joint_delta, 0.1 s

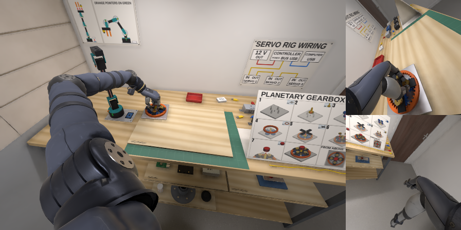R joints 38 123 -29 123 107 -51 18, 388 -434 268, 0 0 -100, 100 0 0, 96, tips 15 -12 123, 21 106 124, 4 106 125, -13 107 122, -28 104 102. L joints 29 93 -49 66 139 -61 -79, 412 638 56, 1 0 -100, -82 58 -1, 2, tips 18 -34 123, 16 -60 125, 6 -43 70, -10 -40 62, -21 -39 56. Torso joints 585. Base. Head 52 40. Camera 102 66 547, 47 60 -64, 79 -62 0

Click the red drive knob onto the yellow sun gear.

R501500500500500500500500 L529449538437438391431498t502469485i507532483m500500498r500500497l500500498 B500500500
